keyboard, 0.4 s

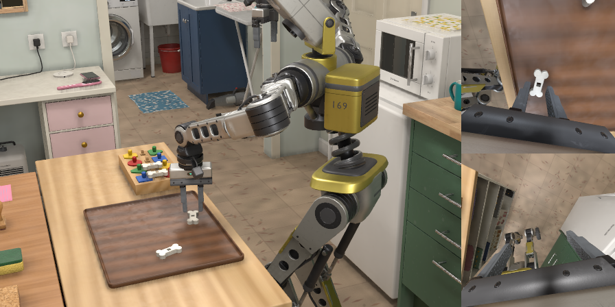R 111 454 2270, 0 100 0, 54 0 84, 110. L -125 757 1565, 0 100 0, -100 0 -5, 31. Base. Camera 800, -1 36 93, 100 3 0

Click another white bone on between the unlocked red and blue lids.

L> f7
